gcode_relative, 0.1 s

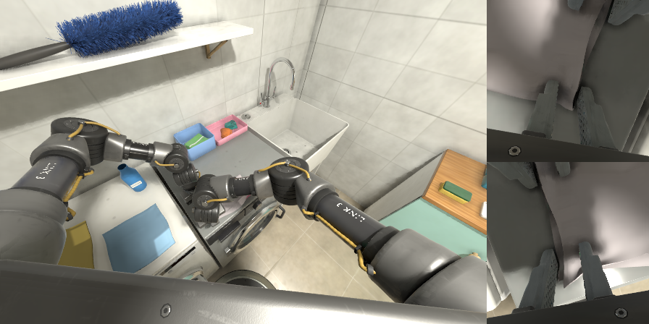R 383 168 316, 26 14 -95, 64 -77 7, 24. L 448 226 314, -3 -11 -99, -71 70 -6, 22. Base. Head 5 50. Camera 127 7 1006, 64 6 -77, 9 -100 0

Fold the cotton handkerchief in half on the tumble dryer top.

T1 G91 G1 X0.9 Y-1.1 Z0.1 A0.0 B0.0 C0.0 S21.4
T2 G91 G1 X1.0 Y-0.9 Z0.0 A0.0 B0.0 C0.0 S18.7
